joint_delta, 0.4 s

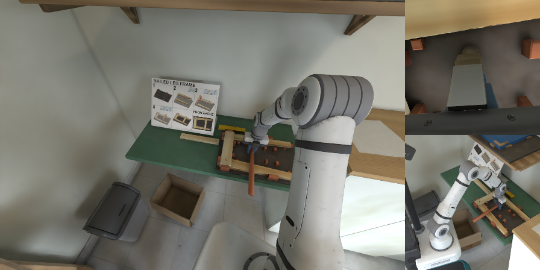R joints -21 37 105 0 38 5, 552 193 852, 1 0 -100, 28 -96 0, 16. Torso joints 477. Base. Head 29 47. Camera -7 189 1508, 60 33 -73, 49 -87 0

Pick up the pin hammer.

R499439484499584482484 B500500500 E501500
